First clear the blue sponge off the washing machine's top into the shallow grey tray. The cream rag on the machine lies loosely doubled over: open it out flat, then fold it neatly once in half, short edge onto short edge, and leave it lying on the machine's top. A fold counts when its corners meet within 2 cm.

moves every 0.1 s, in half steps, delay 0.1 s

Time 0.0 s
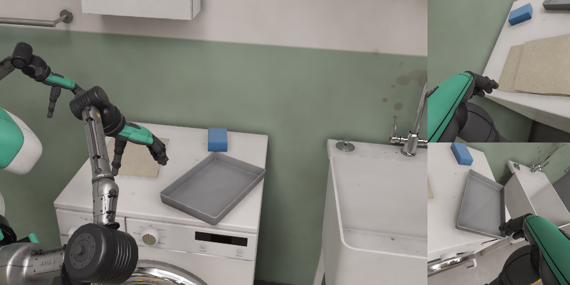C529 R455642477500600499580500559096t515488623i521606624m504606625r487607622l472604602e456631389 L382650570500600500420500440096t515512623i521394624m504394625r487393622l472396602e296652564

hold
R502508501e514524514 L502508501e506514505
R503528503499500502500e537566540 L504528501499500502500e520542514
R506550505e552604560 L507548504e530570520
R506556505497500503500e551614567 L506556505e535584524
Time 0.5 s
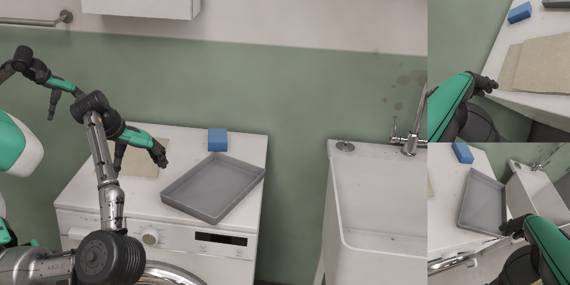C529 R455646477500600499580501559096t515488623i521606624m504606625r487607622l472604602e459637392 L383654570500600500420499440096t515512623i521394624m504394625r487393622l472396602e297656565

R502548501499500502500e537594552 L500548503e540588527
R495530496e521556528 L494532498498500499500e548580527
R491508492503500497500 L492508494500500497500e544556522
R491494492 L492494494e530532515
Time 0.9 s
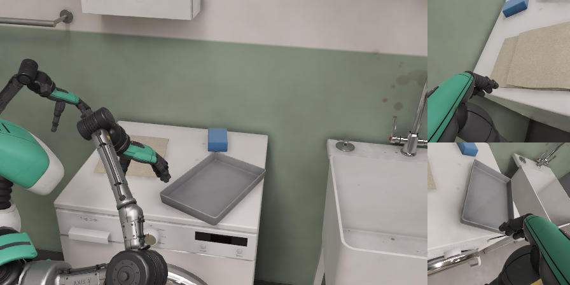C529 R456656478500600499581501559096t515488623i521606624m504606625r487607622l472604602e467657402 L383663570499600499420499440096t515512623i521394624m504394625r487393622l472396602e308676571

hold
hold
hold
R502502501 L502502501
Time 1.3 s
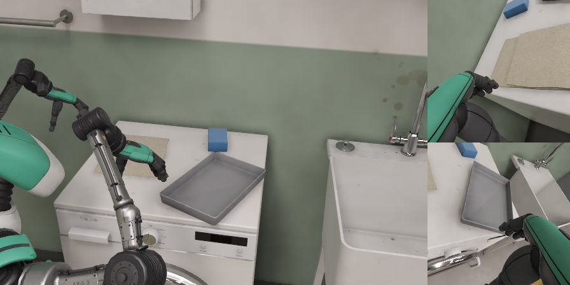C529 R455654477500600500581500559096t515488623i521606624m504606625r487607622l472604602e467656402 L382662570500600500420500440096t515512623i521394624m504394625r487393622l472396602e309677572

R506500490e497500485 L513500503503502500500t500498500i500501500m500501500r500503500l500502501
R514498468e491498455 L535500506508506499500t500491503i500505502m500503501e520494507
R526498448e483500430 L565502510514512502500t500495501i500503501m500504500e536486510
R533500436e478506421 L591504514521516503500t500501500i500501500m500502500e564490515
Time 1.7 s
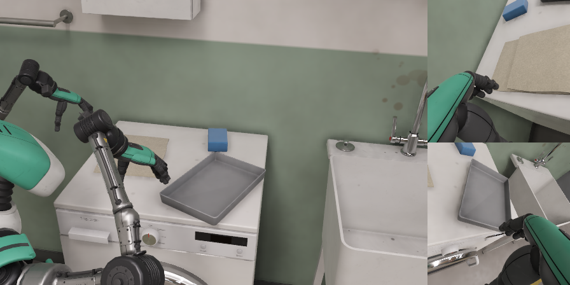C529 R457654473500600499581500559096t515488623i521606624m504606625r487607622l472604602e466656398 L387662571500600503419502442096t515507624i521397625m504396626r488396622l472398603e311676572

R534500432e480516425 L606504517524518502500t500503499e581494516
R534500432 L611506518527520502500
R534498432 L611504521527520502500i500499500
R534498432 L611506521526520501500
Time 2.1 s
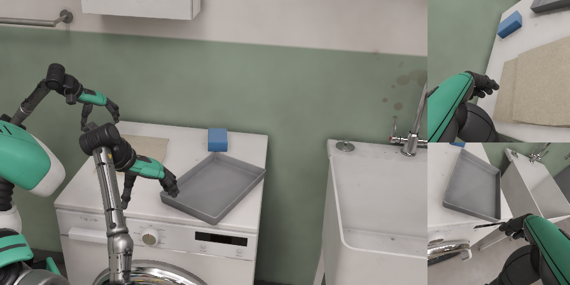C529 R464655459500600500581500559096t515488623i521606624m504606625r487607622l472604602e462659383 L408663576499598520412508454096t515509624i521397625m504397625r488396622l472398603e327674575

R534498432 L611508521526520501500
R534500432 L611508521527520502500
R532500435 L611506521528520501500
R528500445 L611506521527520499500e567494486
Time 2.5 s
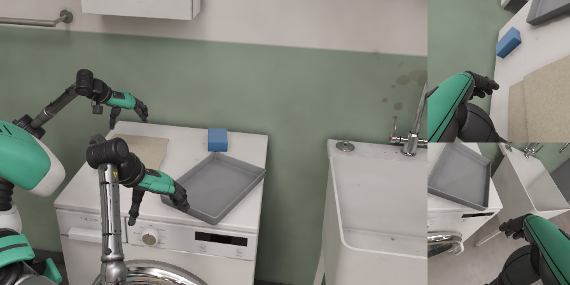C529 R472655444500600500581500559096t515488623i521606624m504606625r487607622l472604602e456666370 L434664581501592539405513471096t515509624i521397625m504397625r488396622l472398603e347674574

R520498462 L611506521527520499500e561492484
L610508522526520501500
R501500496 L610508522527520502500
L610508522528522501500
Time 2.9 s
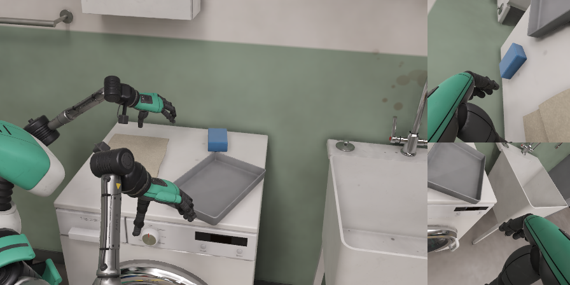C529 R474654439500600500581500559096t515488623i521606624m504606625r487607622l472604602e454668367 L454665586505585552402515485096t515509624i521397625m504397625r488396622l472398603e357672571

L611506521527522499500
L610508522527520499500
L610510522526520501500
L607514523524518499500
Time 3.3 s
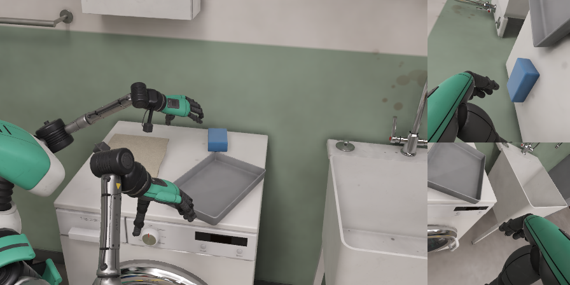C529 R474654439500600499581501559096t515488623i521606624m504606625r487607622l472604602e454668367 L477666591512574566401515502096t515509624i521397625m504397625r488396622l472398603e372671563

L600522522517514499500
L591532520511508499500
L575538514507504498500
L550536503
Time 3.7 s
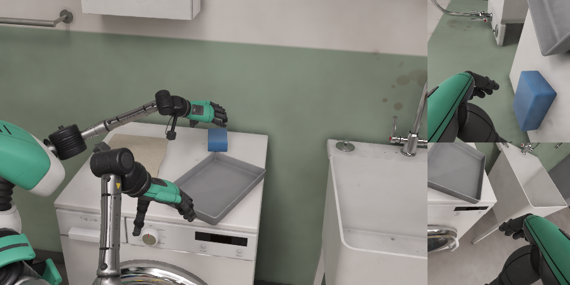C529 R474654439500600499581501559096t515488623i521606624m504606625r487607622l472604602e454668367 L499672596517567572401513511096t515509624i521397625m504397625r488396622l472398603e390668545

L527528499
hold
hold
hold
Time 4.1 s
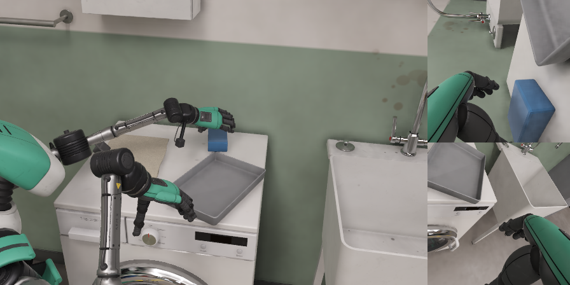C529 R474654439500600499581501559096t515488623i521606624m504606625r487607622l472604602e454668367 L502676596518566573402514512096t515509624i521397625m504397625r488396622l472398603e393668541

L500500500
Le496488502
Le495480503
hold
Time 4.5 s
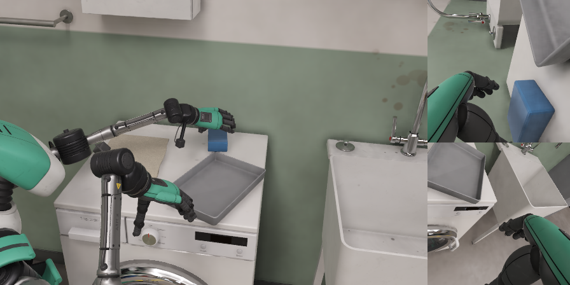C529 R474654439500600499581501559096t515488623i521606624m504606625r487607622l472604602e454667367 L503676596518566573402514512096t515509624i521397625m504397625r488396622l472398603e393666542

Le496482502
hold
Le498478499
Le497480497
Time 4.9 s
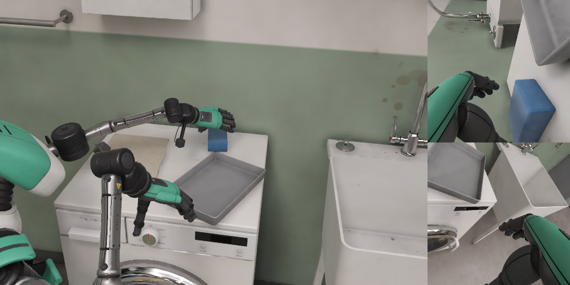C529 R474654439500600499581501559096t515488623i521606624m504606625r487607622l472604602e454668367 L503676596518566573402514512096t515509624i521397625m504397625r488396622l472398603e392664542

Le498480496
Le500482494
hold
Le499482492
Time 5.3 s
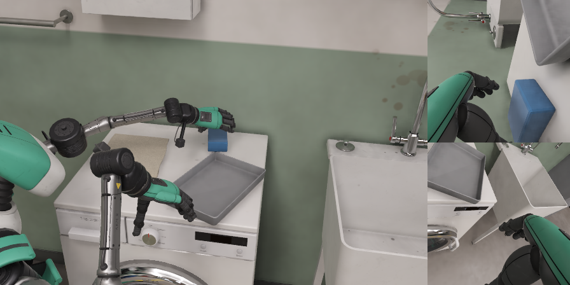C529 R474654439500600499581501559096t515488623i521606624m504606625r487607622l472604602e454668367 L502676596518566573402514511096t515509624i521397625m504397625r488396622l472398603e391660541

hold
Le505484488
hold
hold
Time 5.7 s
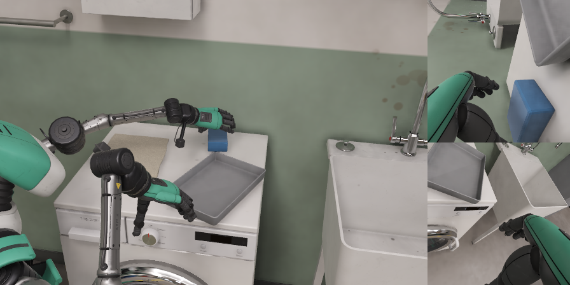C529 R474654439500600499581501559096t515488623i521606624m504606625r487607622l472604602e454668367 L503675596518566573402514511096t515509624i521397625m504397625r488396622l472398603e392656538

hold
hold
hold
L504518501
L509536502
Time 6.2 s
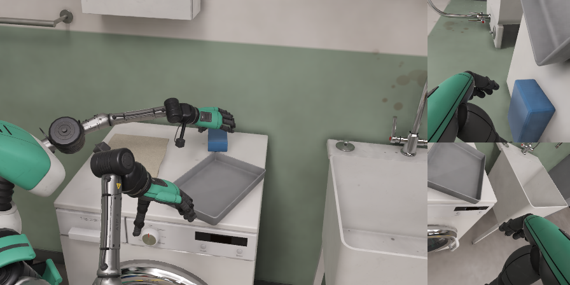C529 R474655439500600499581501559096t515488623i521606624m504606625r487607622l472604602e454668367 L503676596518567572402514512096t515509624i521397625m504397625r488396622l472398603e392656539

L510548503
L507542504
L506534502e502526507
L503522500
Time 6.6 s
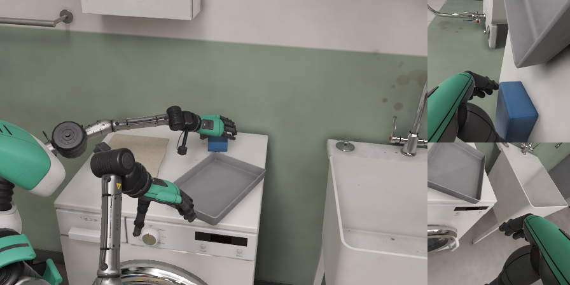C529 R474655439500600499581501559096t515488623i521606624m504606625r487607622l472604602e454668367 L504684596518567572402514511096t515509624i521397625m504397625r488396622l472398603e393661539

L500512503
hold
hold
hold
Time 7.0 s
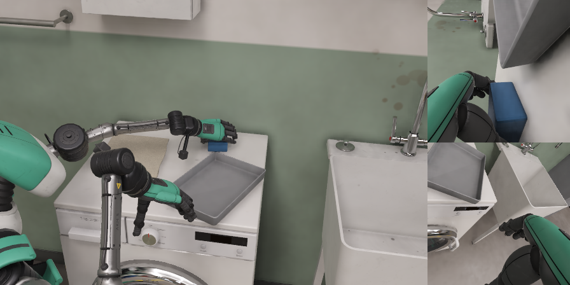C529 R474654439500600499581501559096t515488623i521606624m504606625r487607622l472604602e454668368 L505687597518566573402514511096t515509624i521397625m504397625r488396622l472398603e393663540

Lt500494501i500504501m500502500r500503500
Lt500489501i500509500m500508500r500508500l500504502
Lt500486501i500512500m500512500r500512500l500507503
Lt500488500i500510499m500512500r500512500
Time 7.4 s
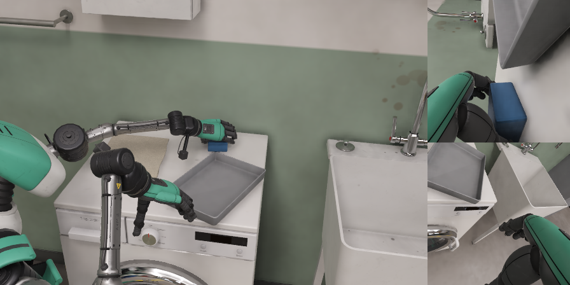C529 R474654439500600499581501559096t515488623i521606624m504606625r487607622l472604602e454668368 L505687597518566573402514512079t515499625i521406626m504404625r488404622l472401605e393663540

Lt500489500i500510500m500512500r500512500l500504502
Lt500488500i500512500m500512500r500512500l501507503
Lt500494500i500512500m500512500r500512500l501512503
Li500505500m500505500r500505500
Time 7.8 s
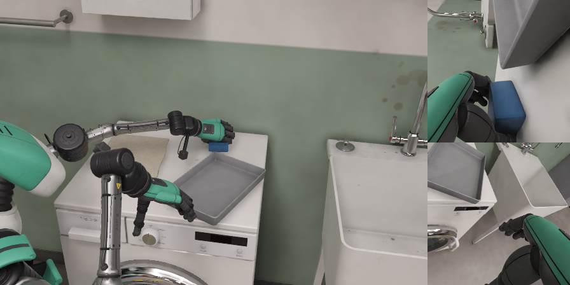C529 R474654439500600499581501559096t515488623i521606624m504606625r487607622l472604602e454668368 L505687597518566573402514512055t515489625i521418625m504418626r488419622l473410609e393663540

Lt500497500i500505500m500505500r500504500l500507501
Ll500505500
Ll500504500
Ll500503500
Lt500496500
hold
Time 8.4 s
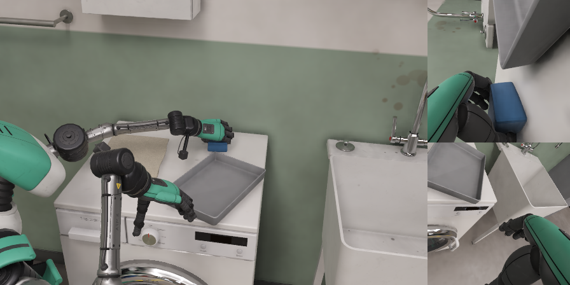C529 R474654439500600499581501559096t515488623i521606624m504606625r487607622l472604602e454668368 L505687597518566573402514512051t515488625i521422626m504422626r488423622l473420609e393663540

Lt500495500
hold
Lt500496499m500502499r500503500l500504500
Lt500490499i500506499m500504499r500505500l500506500
Lt501483498i500510499m500506499r500505500
Lt501482497i500510499m500506499r500504500l500503500
Lt501486498i500508499m500506499r500504500l500503500
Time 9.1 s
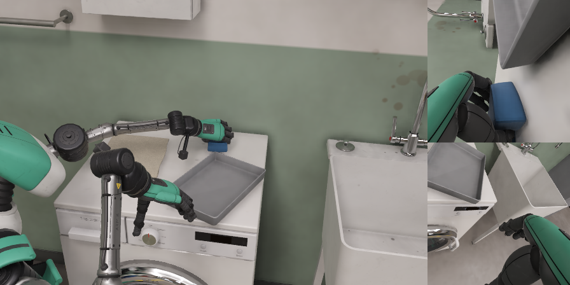C529 R474654439500600499581501559096t515488623i521606624m504606625r487607622l472604602e454668368 L505687597518566573402514512040t516481624i521426625m504425625r488427622l473426609e393663540

Lt500493499m500505500r500505500l500505500
Lt500497500i500504500r500505500
Lt500498500r500504500l500504500
Lt500498500r500503500
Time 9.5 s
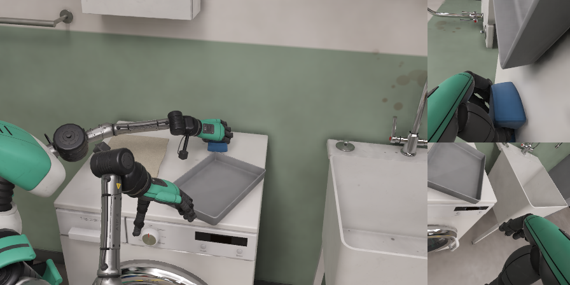C529 R474654439500600499581501559096t515488623i521606624m504606625r487607622l472604602e454668368 L505687597518566573402514512035t516479624i521428625m504429625r488432622l473431609e393663540

Lt500498500r500503500l500502500
Li500503500
Lt500497500
Li500502500l500501500
L498496499t500497500m500502500
L497478495
L495454490r500501500
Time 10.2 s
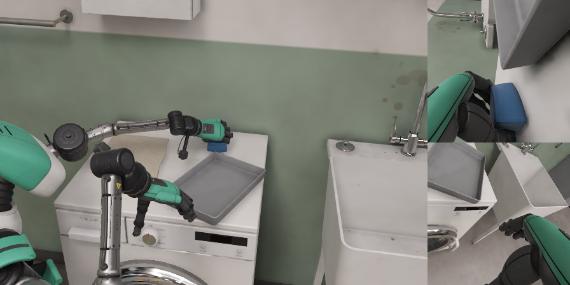C529 R474655439500600499581501559096t515488623i521606624m504606625r487607622l472604602e454668368 L505687596518566573402514512039t515482625i521428626m504429626r488435622l472434609e393663540

L494432482t500496499m500502499l500501500
L493424471500502500500r500501500
L499436449500504500500
L504454427500506500500m500502500
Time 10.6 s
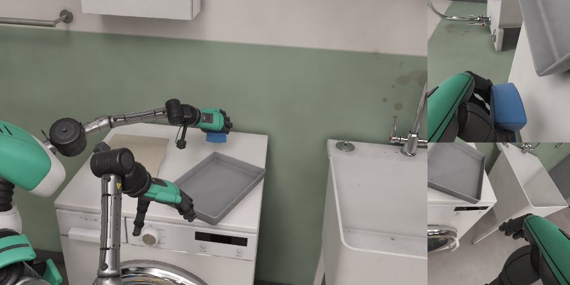C529 R474654439500600499581501559096t515488623i521606624m504606625r487607622l472604602e454668368 L504674592519566572402514512038t515482625i521429626m504430625r488436622l472434609e392658538

L504478409500506500500
L499490397499508502500
L495498391499508502500e476468506
L497498390500508500500
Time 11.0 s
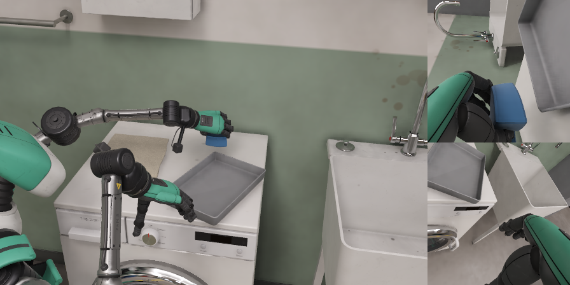C529 R474655439500600499581501559096t515488623i521606624m504606625r487607622l472604602e454668368 L505669572522566571403514518038t515482624i521429626m504430626r488436622l472435609e388649538

L497500390500508500500
L497500390499510502500e499490492
L497498390499510502500e503492487
L496502394500508500500
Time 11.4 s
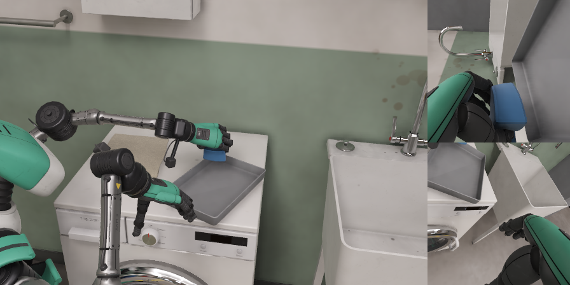C529 R474655439500600499581501559096t515488623i521606624m504606625r487607622l472604602e454667367 L504669550527566570404514524038t515482624i521429626m504430626r488436622l472435609e386644538

L497508395500508500500e511498481
L498516404500506500500e514508483
L498534435499504502500e511510491
L499544467e505508497
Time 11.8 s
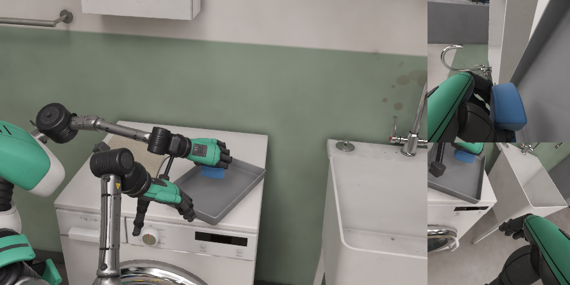C529 R474654439500600499581501559096t515488623i521606624m504606625r487607622l472604602e454668367 L504671529530566569405514528038t515482624i521429626m504430626r488436622l472435609e388644534

L499532492
L498514496
hold
hold
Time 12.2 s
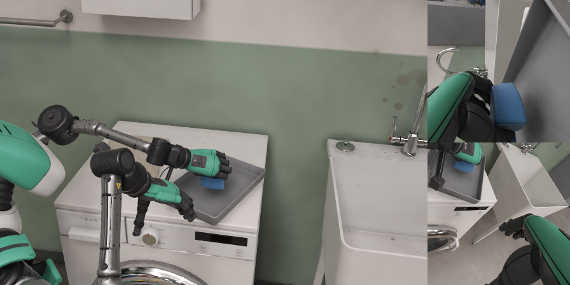C529 R474654439500600499581501559096t515488623i521606624m504606625r487607622l472604602e454668367 L504677527530567568405514529037t515482624i521429626m504430626r488436622l472435609e389645533

hold
hold
hold
L499496502
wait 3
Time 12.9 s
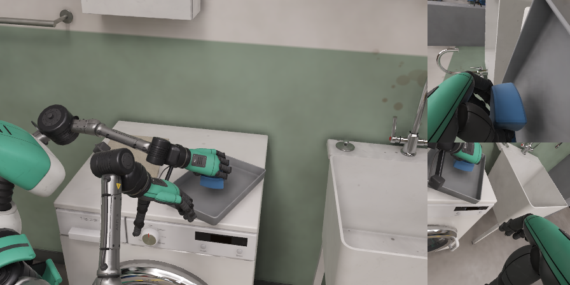C529 R474654439500600499581501559096t515488623i521606624m504606625r487607622l472604602e454668367 L504677527530567568405514529037t515482624i521429626m504430626r488436622l472435609e389645534

L500512500
L500524500
L498532499
L498532499
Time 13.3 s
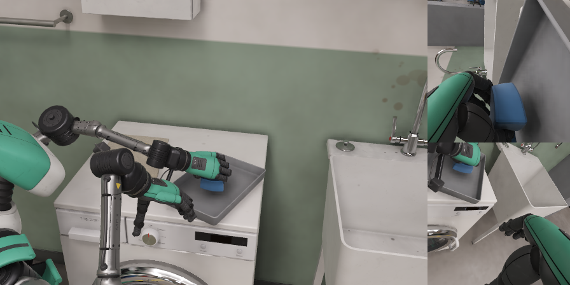C529 R474654439500600499581501559096t515488623i521606624m504606625r487607622l472604602e454668367 L504680527530567568405514529037t515482624i521429626m504430626r488436622l472435609e389646534

L500530500
L500524500
L498514499
hold
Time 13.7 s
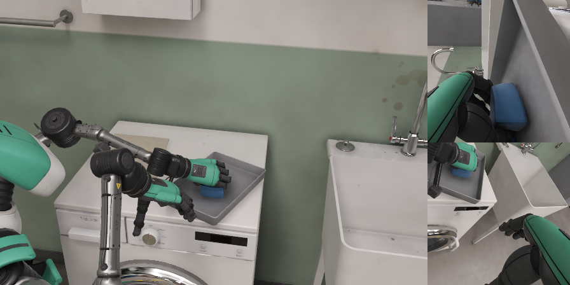C529 R474654439500600499581501559096t515488623i521606624m504606625r487607622l472604602e454668367 L504686527530567568405514529037t515482624i521429626m504430626r488436622l472435609e390648535

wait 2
Lt500497500
Lt500502501i500496501m500495501r500493501l499493501
Lt500513501i500484501m500482501r500478501l499482501
Lt500521500i500475500m500475500r500471500l498472498
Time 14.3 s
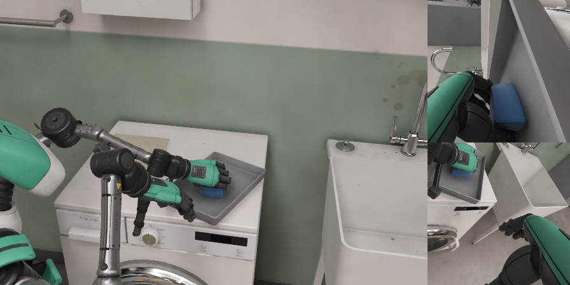C529 R474654439500600499581501559096t515488623i521606624m504606625r487607622l472604602e454668367 L504686527530567568405514529042t515484625i521426626m504428626r488433623l472431610e390648535

Lt500520499i500478499r500477500l500479497
Lt500512499m500487499r500485498l502487496
Li500496499m500494499r500492499l502493497
hold
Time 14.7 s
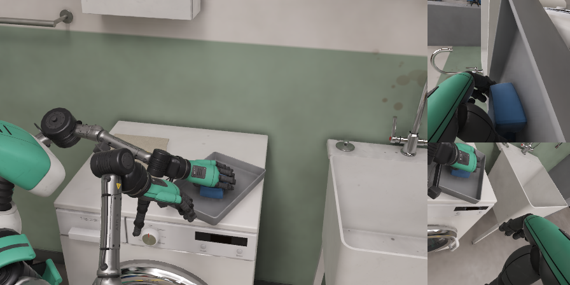C529 R474654439500600499581501559096t515488623i521606624m504606625r487607622l472604602e454668367 L504686527530567568405514529088t515505625i521402626m504403626r487403622l472404607e390648535

hold
hold
R498496499501500498500 L500494500
R497484497e498490499 L498482499501500498500e499504507
R495470496e497476500 L497466497e499506510
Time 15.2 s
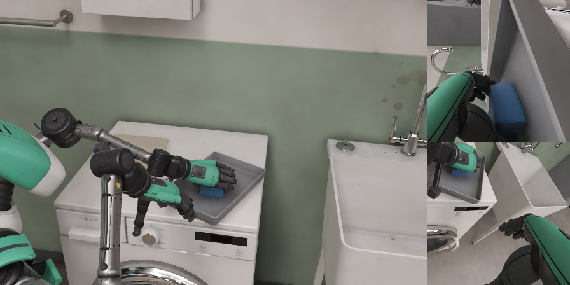C529 R474654439500600500581500559096t515488623i521606624m504606625r487607622l472604602e454667367 L504686527530566568405514529088t515505625i521402625m504402625r487401622l472402605e390649536

R494458498501498498500e496464499 L495452496500500497500e496500507
R494452498e500462506 L495446496e499500502
R497450500e501460508 L498446499501500498500e495494496
R500456500e494458500 L500456500e495486490
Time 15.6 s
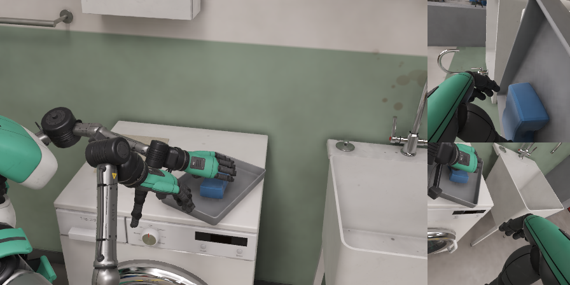C529 R473646438501600500580499560096t515488623i521606624m504606625r487607622l472604602e454661368 L503676526531566569405515529088t515505625i521402625m504402625r487401622l472402605e389648536

R500462500e490458494 L500462500e493478486
R498460499e488454492 L498458499e495476485
R497460500e490456494 L498458499e495476485
R500464500e490460494 L500466500e495478485
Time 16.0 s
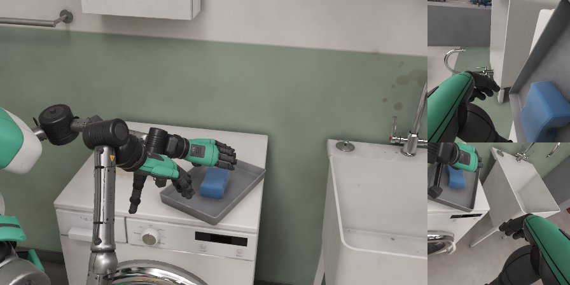C529 R473637438501600500580499560096t515488623i521606624m504606625r487607622l472604602e452652368 L503667526531565569405515529088t515505625i521402625m504402625r487401622l472402605e388644534

R502466501e491464495 L500468500e495476485
R500464500e493462496 L500464500e493476484
R498460499e491458498 L500460497e493474481
R500460500e490458497 L500460500e494472479
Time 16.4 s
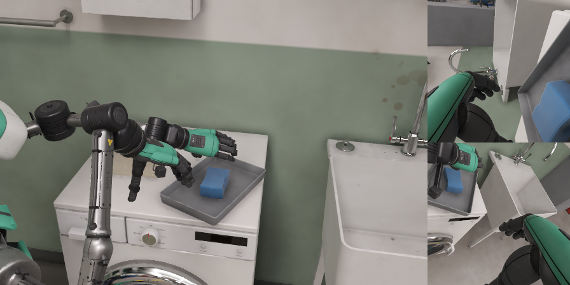C529 R473629438501600500580499560096t515488623i521606624m504606625r487607622l472604602e450642367 L503659526531565569405514529088t515505625i521402625m504402625r487401622l472402605e387638529

R500464500e491460495 L500464500e494472479
R502464501e491460498 L502466501e494474479
R502462501e493460499 L501464498e495474478
R502462501500502500500e494462500 L500464500e495474478
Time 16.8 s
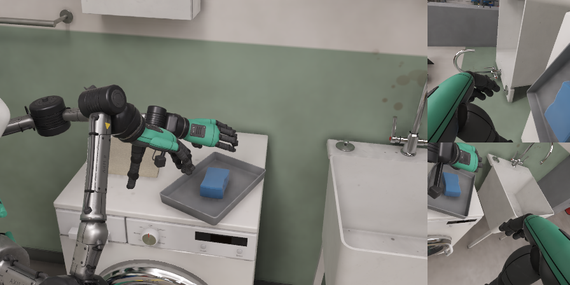C529 R473622438501600500580499560096t515488623i521606624m504606625r487607622l472604602e449635366 L503652526531565569405514529088t515505625i521402625m504402625r487401622l472402605e386634526

R499466502e494464500 L500466500e495474478
R499466502e495466503 L502466501e495474475
R502464501e496464505 L502466501497500500500e495474472
R503466503e493464502 L500470500e496474471
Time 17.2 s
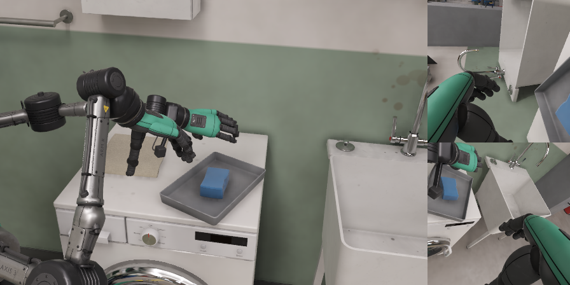C529 R473614438501600500581499559096t515488623i521606624m504606625r487607622l472604602e448628367 L503645527531565569405514529088t515505625i521402625m504402625r487401622l472402605e385628521

R503476503499500502500e491470498 L500482503e496480473
Re497486503 Le500496482
R502500501 L502502501
hold
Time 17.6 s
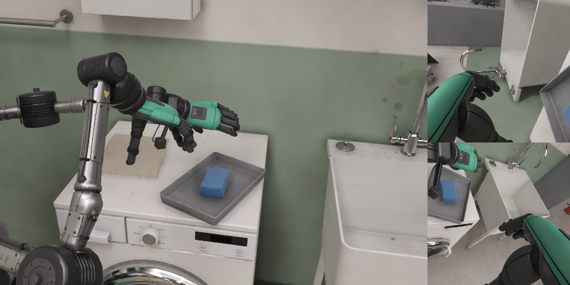C529 R474609439500600500581500559096t515488623i521606624m504606625r487607622l472604602e447622367 L504640527531566568405515529088t515505625i521402625m504402625r487401622l472402605e385624515

L502496501500500500500
hold
hold
L498494499
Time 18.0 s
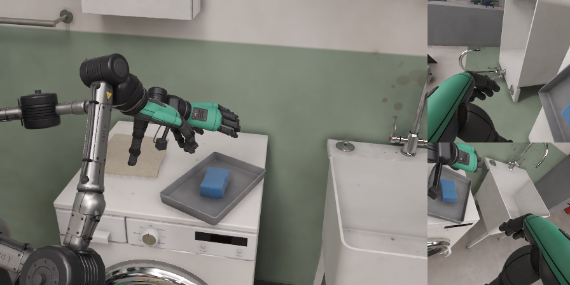C529 R474610439500600499581500559096t515488623i521606624m504606625r487607622l472604602e447623368 L504642527530567568405514529088t515505625i521402625m504402625r487401622l472402605e385625515

Lt500502500i501497500m500498500r500510500l500502501
Lt500504499i502495499m501496500r500533492l502523505
Lt500506499i502494499m502493500r502556466l506551492
R500498500 Lt500505499i502495499m502494500r503547450l507557465
